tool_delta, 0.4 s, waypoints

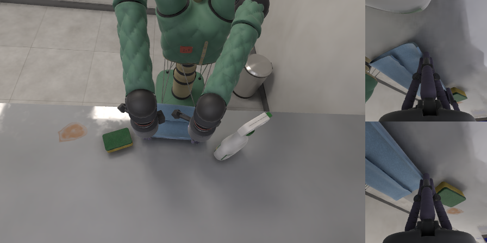R -56 688 256, 1 100 1, -5 1 -100, 5. L 122 688 248, 0 100 -1, -5 -1 -100, 5. Camera 1626, 10 90 42, 99 -11 0

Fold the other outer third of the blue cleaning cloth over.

R500488491492500500499 L500490491494500500495
